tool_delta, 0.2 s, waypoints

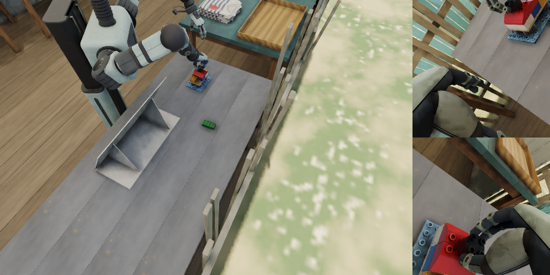R -25 850 954, -1 100 0, 77 1 64, 24, tips 14 20 105, 20 56 105, 5 57 105, -8 37 47. L -44 818 1195, 0 100 0, -74 0 67, 78, tips 13 6 104, 19 -85 106, 5 -85 105, -9 -34 55. Base. Camera 945, 1 86 52, 100 -1 0

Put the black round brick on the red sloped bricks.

R499501503500500500485t502526492i498487496m500488495r500500500 L500500500500500500501t500500500i500499500m500500500r500500500 B500500500
